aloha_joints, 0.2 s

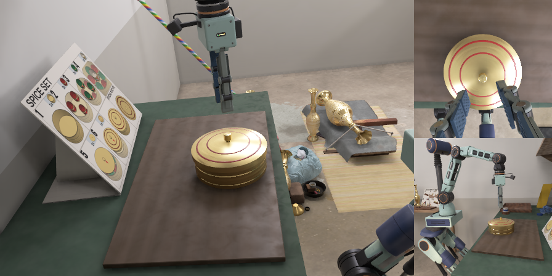R joints 0 19 -24 92 8 71 -34, 485 -160 199, 0 0 -100, 15 -99 0, 44. Torso joints 258. Camera 529 645 567, 0 -87 -50, -99 7 -12
[0.006, 0.332, -0.421, 1.605, 0.141, 1.238, -0.599, 0.32, 0.258]

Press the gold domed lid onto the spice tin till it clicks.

done
